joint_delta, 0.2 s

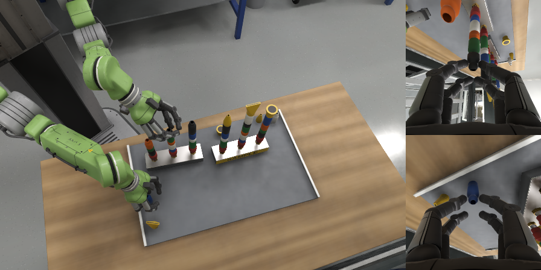R joints -17 17 42 37 156 98 38, 633 -1 66, 21 18 -96, -63 77 0, 21, tips 18 -19 146, 18 19 147, -18 19 146, -18 -19 146. L joints -19 -18 68 76 12 -117 -12, 573 156 239, 56 30 -77, -49 87 -2, 17, tips 18 16 145, 18 -17 146, -18 -8 146, -18 9 145. Torso joints 759. Base. Camera 912 -56 992, -32 31 -89, 69 73 1

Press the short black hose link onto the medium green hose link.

R500500497500502496501492t500504500i500495500m500496500r500504500 L500501499499499501500516t501509501i500492500m500486501r500512501
